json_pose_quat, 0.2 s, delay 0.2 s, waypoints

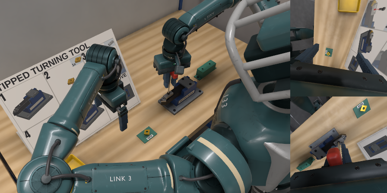R 363 -15 139, 0 0 -100, 36 93 0, 17. L 365 237 176, 0 0 -100, 100 -1 0, 110. Base. Camera -57 495 785, 49 -46 -74, -68 -73 1
{"right": {"position": [0.363, -0.015, 0.139], "rotation": [0.000, 0.185, 0.983, 0.002], "gripper": 0.017}, "left": {"position": [0.365, 0.237, 0.176], "rotation": [0.001, -0.709, -0.705, 0.001], "gripper": 0.110}, "base": [0.000, 0.000, 0.000]}

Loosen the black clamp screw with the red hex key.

{"right": {"position": [0.363, -0.013, 0.139], "rotation": [0.001, 0.572, 0.820, 0.001], "gripper": 0.000}, "left": {"position": [0.366, 0.237, 0.176], "rotation": [0.001, -0.710, -0.704, 0.001]}, "base": [-0.001, 0.000, 0.000]}
